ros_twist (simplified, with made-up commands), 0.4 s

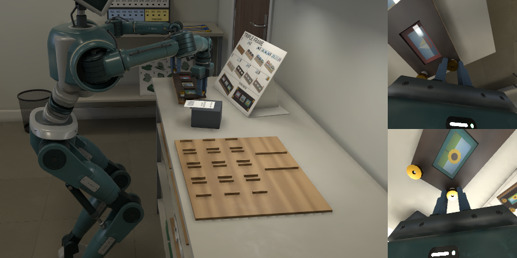R 519 9 854, 0 0 -100, 80 60 0, 24. L 509 367 853, 0 0 -100, -63 78 0, 24. Base. Camera -161 -1840 1513, 31 87 -39, 95 -32 3

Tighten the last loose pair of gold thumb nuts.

right_twist: {linear: {x: 0.001, y: 0.001, z: 0.000}, angular: {x: -0.02, y: 0.01, z: -1.93}}
right_gripper: {position: 0.039}
left_twist: {linear: {x: -0.002, y: -0.002, z: -0.003}, angular: {x: 0.00, y: 0.00, z: -1.93}}
left_gripper: {position: 0.038}
cmd_vel: {linear: {x: 0.000, y: 0.000}, angular: {z: 0.000}}
